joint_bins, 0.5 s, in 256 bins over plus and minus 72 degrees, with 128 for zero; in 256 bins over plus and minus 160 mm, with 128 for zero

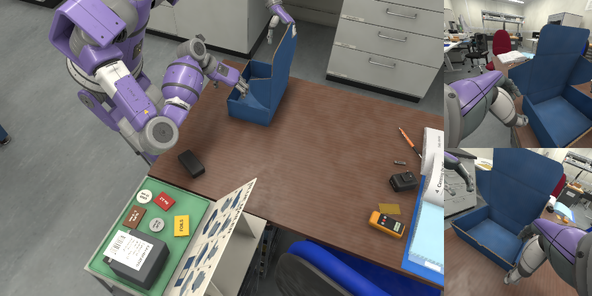R joints 79 23 -82 134 21 -94 89, 352 67 872, -6 23 -97, 98 20 -2, 85, tips 15 -3 124, 21 97 126, 4 97 125, -13 97 122. L joints -4 114 -23 105 48 32 81, 421 349 881, 2 -61 -79, -99 8 -9, 46, tips 15 -16 125, 21 -77 125, 4 -78 125, -13 -79 122. Torso joints 410. Base. Camera 768 -765 1771, -29 52 -80, 90 44 -4

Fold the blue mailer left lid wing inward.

136 102 123 101 128 119 122 226 128 128 128 128 128 128 128 128 128 128 128 128 76 128 169 86 126 167 162 125 128 128 128 128 128 128 128 128 128 128 128 128 128 128 128 128
